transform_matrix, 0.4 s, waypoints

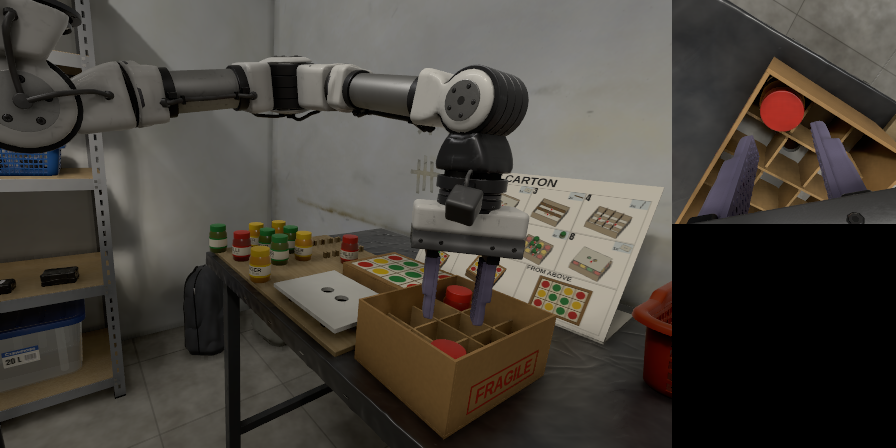R 625 -339 128, 0 0 -100, -69 73 0, 43. Base. Camera 300 -546 302, 58 79 -22, 81 -58 6
matrix: -0.726 -0.688 -0.002 0.625 -0.688 0.726 -0.001 -0.339 0.002 0.000 -1.000 0.128; gripper: 0.043
base: 0.000 0.000 0.000

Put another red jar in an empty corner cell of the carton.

matrix: -0.390 -0.921 0.000 0.620 -0.921 0.390 -0.001 -0.184 0.001 0.000 -1.000 0.145; gripper: 0.054
